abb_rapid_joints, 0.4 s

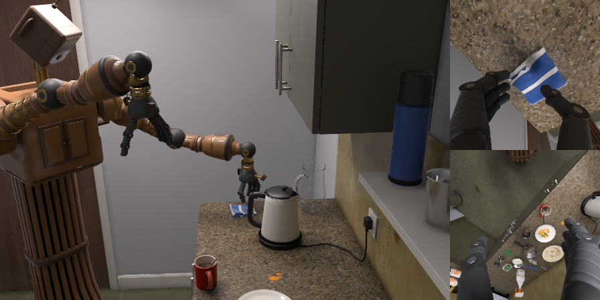R joints 110 -20 4 7 -113 -68, 681 2 556, 0 0 -100, 0 100 0, 126, tips 0 -75 145, 23 74 147, 0 74 147, -23 74 147. L joints 23 49 55 -136 88 -110, 486 675 66, 0 0 -100, 11 -99 0, 52, tips 0 36 145, 23 -34 147, 0 -34 147, -23 -34 147. Torso joints 877. Camera 1717 -712 986, -66 67 -35, 72 70 -3
T_ROB_R: MoveAbsJ [110.2,-19.9,4.0,7.3,-112.9,-68.4], vmax, fine, tool0;
T_ROB_R: g_MoveTo 126.1;
T_ROB_R: Set_thumb [0.0,-75.3,145.1];
T_ROB_R: Set_index [23.0,73.6,146.7];
T_ROB_R: Set_middle [0.0,73.6,146.7];
T_ROB_R: Set_ring [-23.0,73.6,146.7];
T_ROB_L: MoveAbsJ [22.7,48.9,54.7,-135.9,88.1,-109.6], vmax, fine, tool0;
T_ROB_L: g_MoveTo 52.4;
T_ROB_L: Set_thumb [0.0,36.2,144.7];
T_ROB_L: Set_index [23.0,-33.9,146.6];
T_ROB_L: Set_middle [0.0,-33.9,146.6];
T_ROB_L: Set_ring [-23.0,-34.0,146.8];
Set_torso [876.6];

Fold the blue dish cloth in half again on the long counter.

T_ROB_R: MoveAbsJ [110.4,-19.9,3.6,7.4,-112.8,-68.4], vmax, fine, tool0;
T_ROB_L: MoveAbsJ [21.2,49.4,56.1,-134.8,88.0,-91.8], vmax, fine, tool0;
T_ROB_L: Set_thumb [0.0,35.7,144.7];
T_ROB_L: Set_index [23.0,-34.9,146.6];
T_ROB_L: Set_middle [0.0,-34.9,146.6];
T_ROB_L: Set_ring [-23.0,-32.5,146.8];
